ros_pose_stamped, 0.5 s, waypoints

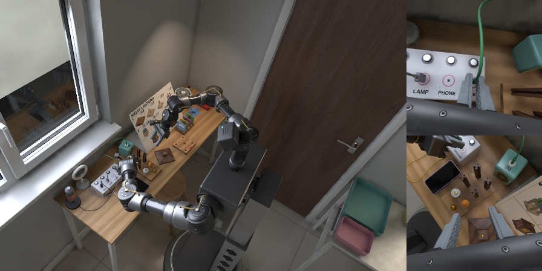R 576 -200 205, 22 36 -91, 86 -51 0, 50. L 687 8 84, 59 -13 -80, -22 -97 0, 9. Base. Camera -43 867 1744, 19 -63 -76, -88 -46 15
right_pose: {position: {x: 0.5762, y: -0.2003, z: 0.2047}, orientation: {x: -0.849, y: -0.481, z: -0.190, w: 0.105}}
right_gripper: {position: 0.0503}
left_pose: {position: {x: 0.6875, y: 0.0081, z: 0.0836}, orientation: {x: 0.942, y: -0.106, z: 0.315, w: 0.035}}
left_gripper: {position: 0.0086}
base: {forward: 0.0000, left: 0.0000, turn_left: 0.000}

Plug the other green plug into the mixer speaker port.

right_pose: {position: {x: 0.5763, y: -0.1999, z: 0.2051}, orientation: {x: -0.849, y: -0.481, z: -0.190, w: 0.105}}
left_pose: {position: {x: 0.6884, y: 0.0063, z: 0.0796}, orientation: {x: 0.942, y: -0.104, z: 0.318, w: 0.035}}
left_gripper: {position: 0.0044}
base: {forward: 0.0000, left: 0.0000, turn_left: -0.001}
